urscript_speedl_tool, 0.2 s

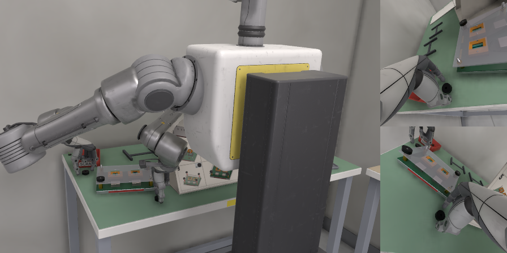R -80 567 1052, 0 100 1, -27 -1 96, 24, tips 14 23 134, 16 79 136, 7 47 80, -11 43 71. L -371 568 1229, 0 100 0, -67 0 -74, 24, tips 14 -23 134, 17 -79 135, 7 -47 80, -11 -43 71. Base. Camera 589, 1 30 96, 100 -4 0

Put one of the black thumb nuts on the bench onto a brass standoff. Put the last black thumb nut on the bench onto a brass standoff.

speedl(in_tool([-0.003, 0.002, 0.006, 0.00, 0.00, 0.00]), a=5) # right
rq_move(197) # right
set_thumb([0.000, 0.000, 0.000]) # right
set_index([0.000, 0.000, 0.000]) # right
set_middle([0.000, 0.000, 0.000]) # right
set_ring([0.000, 0.000, 0.000]) # right
speedl(in_tool([-0.001, 0.003, 0.008, 0.00, 0.00, 0.00]), a=5) # left
rq_move(196) # left
set_thumb([0.000, 0.000, 0.000]) # left
set_index([0.000, 0.000, 0.000]) # left
set_middle([0.000, 0.000, 0.000]) # left
set_ring([0.000, 0.000, 0.000]) # left
set_base([0.000, 0.000, 0.00])
